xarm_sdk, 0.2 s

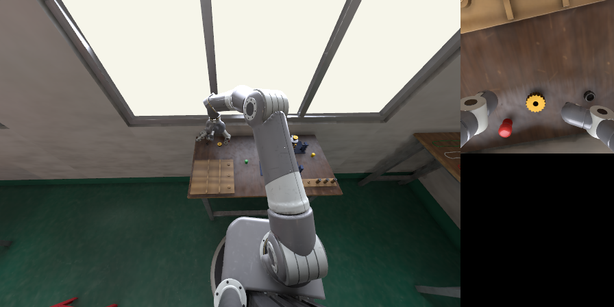R 650 311 849, 0 0 -100, 14 99 0, 66, tips 0 -55 176, 30 123 159, 0 34 162, -30 121 160. Base. Camera 13 164 1595, 59 6 -81, 10 -100 0
arm.set_servo_cartesian([649.8, 311.5, 848.8, -179.7, -0.2, 172.0])
arm.set_gripper_position(369)
arm.move_thumb(0.0, -55.2, 176.1)
arm.move_index(30.3, 122.8, 158.7)
arm.move_middle(0.0, 34.3, 162.2)
arm.move_ring(-30.3, 120.9, 160.4)
base.move(0.0, 0.0, 0.0)

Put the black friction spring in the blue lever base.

arm.set_servo_cartesian([659.8, 333.8, 838.6, -180.0, 0.1, 172.1])
arm.set_gripper_position(271)
arm.move_thumb(0.0, -44.2, 169.1)
arm.move_index(30.3, 125.0, 156.5)
arm.move_middle(0.0, 25.3, 160.2)
arm.move_ring(-30.3, 124.9, 156.5)
base.move(0.2, 0.0, 0.0)
